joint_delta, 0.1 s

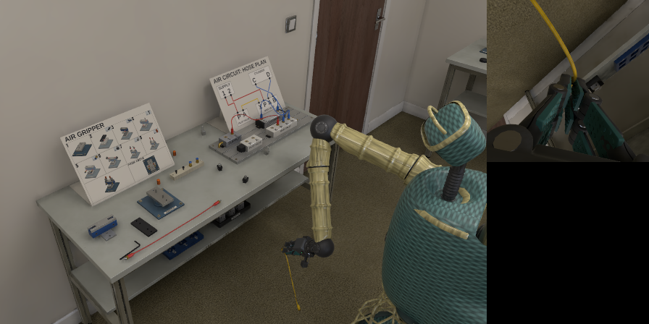R joints 103 3 34 126 -147 -84 36, 607 -29 542, 77 -18 -62, 63 40 67, 5. Torso joints 437. Base. Camera -25 1299 2029, 45 -69 -57, -83 -55 0

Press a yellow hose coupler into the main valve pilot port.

R534559554538540496560495 B500500500
